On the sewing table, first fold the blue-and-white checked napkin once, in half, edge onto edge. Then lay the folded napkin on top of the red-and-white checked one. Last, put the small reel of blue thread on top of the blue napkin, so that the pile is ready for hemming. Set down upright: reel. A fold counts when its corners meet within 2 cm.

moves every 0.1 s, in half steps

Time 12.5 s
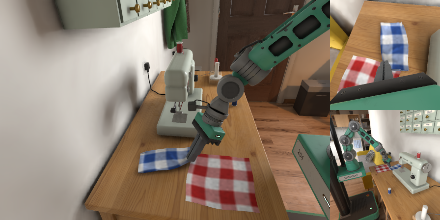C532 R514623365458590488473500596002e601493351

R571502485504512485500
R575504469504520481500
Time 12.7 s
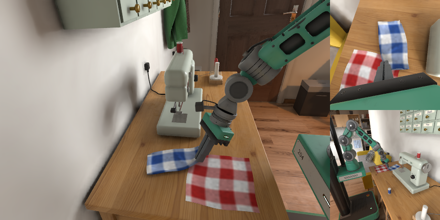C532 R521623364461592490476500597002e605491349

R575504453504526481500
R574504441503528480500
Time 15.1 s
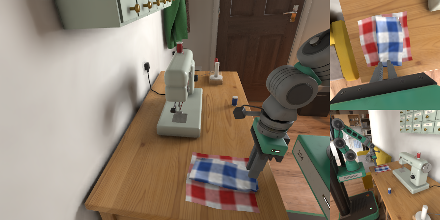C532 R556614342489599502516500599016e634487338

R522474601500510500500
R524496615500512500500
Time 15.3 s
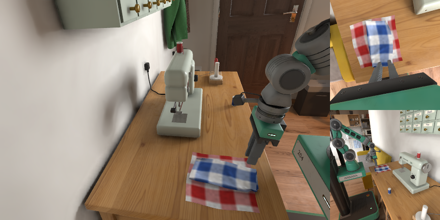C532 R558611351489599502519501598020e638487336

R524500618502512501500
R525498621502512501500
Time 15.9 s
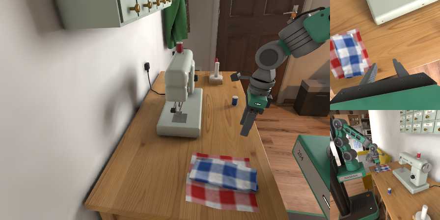C532 R565610387487599503531501595054e629486336

R525500621503512500500
R525500621503514500500
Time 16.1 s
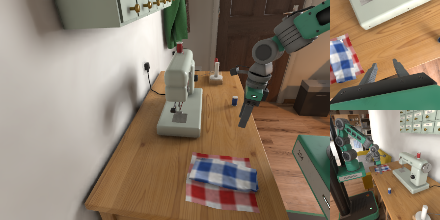C532 R568610401487599504536501593054e625486340

R525498621503514502500
R526498619503512502500
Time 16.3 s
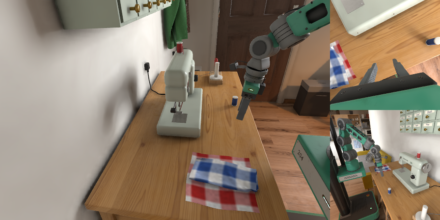C532 R570610413486599505540501592054e621487346

R526498619504512501500
R525500621503512500500
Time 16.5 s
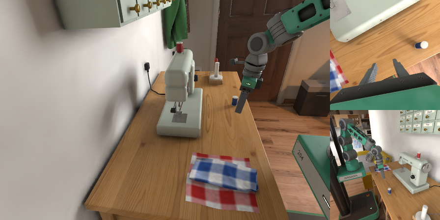C532 R572610422486599506543501590054e619488353

R526500622503512502500
R526500622503512502500
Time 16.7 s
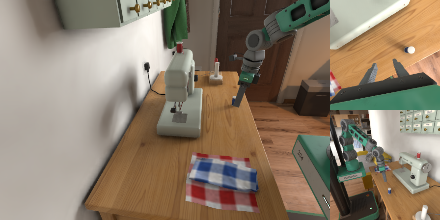C532 R575610437486599507547501588054e617490360

R526500619503512502500
R524500612503512500500
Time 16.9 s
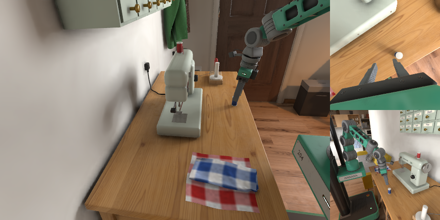C532 R578610448485599507551501586054e616493368

R522500601503510500500
R514500568
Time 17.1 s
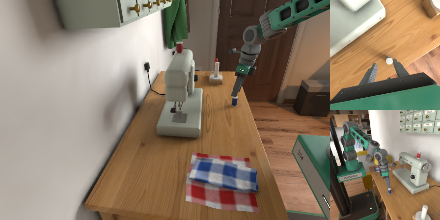C532 R580610458486599508553501585054e615496375

R506500529502504501500
hold
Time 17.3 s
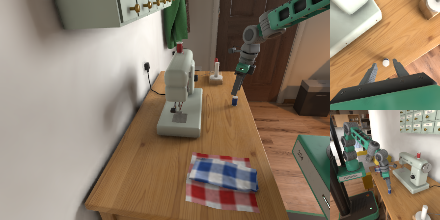C532 R580610460486599508554501584054e615497377

hold
hold
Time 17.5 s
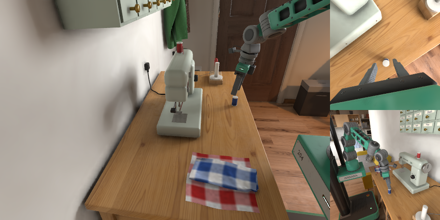C532 R580610460485599509554501584054e615497377

R501522506
R501542508
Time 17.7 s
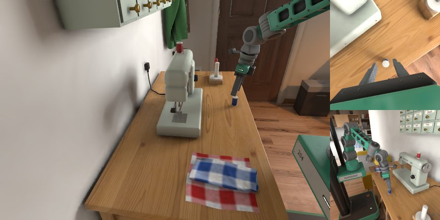C532 R580611460485599509554500584054e615497377

R502554507
R501550506
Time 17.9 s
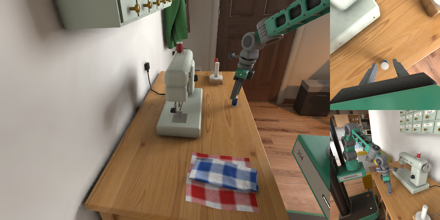C532 R580618461486599509554501584054e614500380

R499546502
R499540502
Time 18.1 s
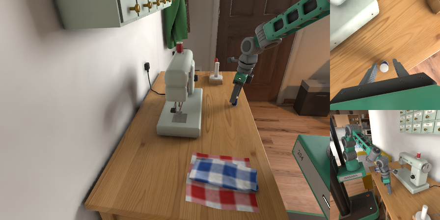C532 R580621461485599509554501584054e614501382

R501524498
hold
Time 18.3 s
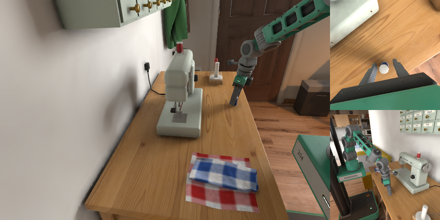C532 R580624461485599509554501584054e613503384

hold
R500500500
hold
R500500500500500500493
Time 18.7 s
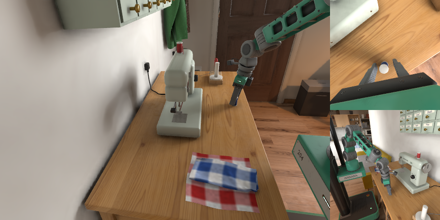C532 R580624461485599509554500584054e613503383

hold
hold
hold
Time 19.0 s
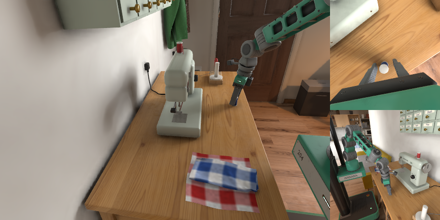C532 R580624461485599509554500584052e613503383

hold
R500500500500500500493
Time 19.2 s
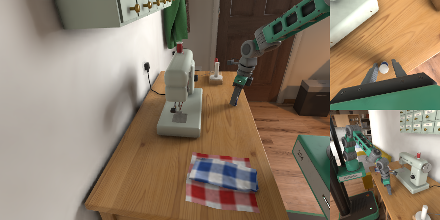C532 R580624461485599509554500584047e613503383

hold
R500500500500500500493
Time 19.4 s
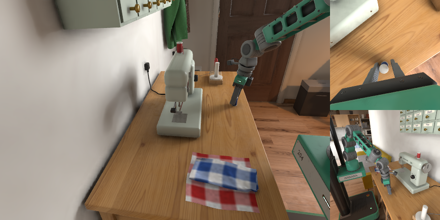C532 R580624461485599509554500584040e613503383

hold
R500500500500500500493
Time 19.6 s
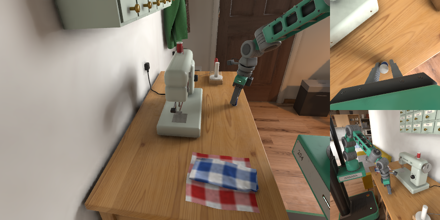C532 R580624461485599509554500584033e613503383

hold
R500500500500500500493
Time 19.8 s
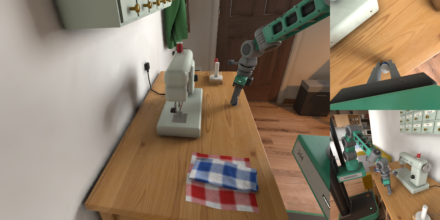C532 R580624461485599509554500584025e613503384

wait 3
R500500500500500500493
hold
hold
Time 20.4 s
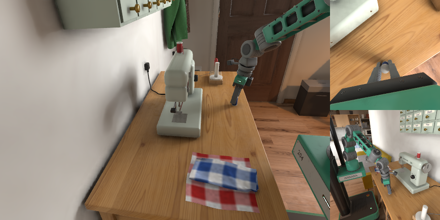C532 R580624461485599509554500584024e613503384

R498466496
R494434488
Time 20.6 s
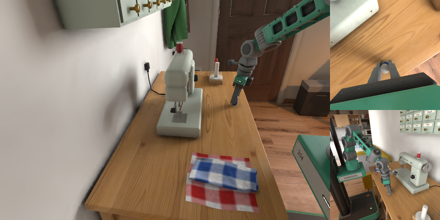C532 R580624461485599509554500584024e614502383

R483428460
R471448429
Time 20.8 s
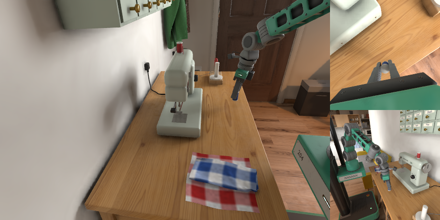C532 R579615458485598510554500584024e614498377

R462472404
R457488393
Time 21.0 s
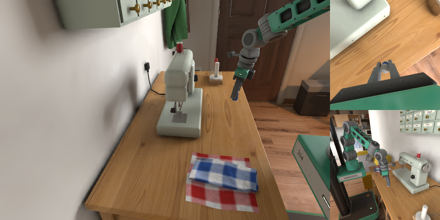C532 R575611449485598510554500584024e615494370

R455500387
R454500388
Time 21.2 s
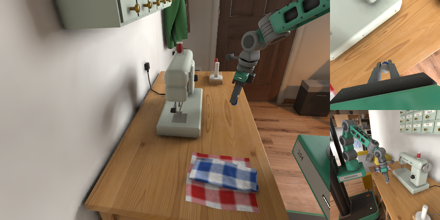C532 R571611438486598510554500584024e615491362

R455500389
R454500388
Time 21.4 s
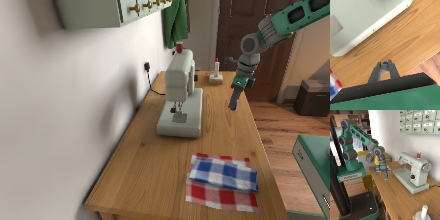C532 R566611427486598510554500584024e616489356

R455500387
R454500388
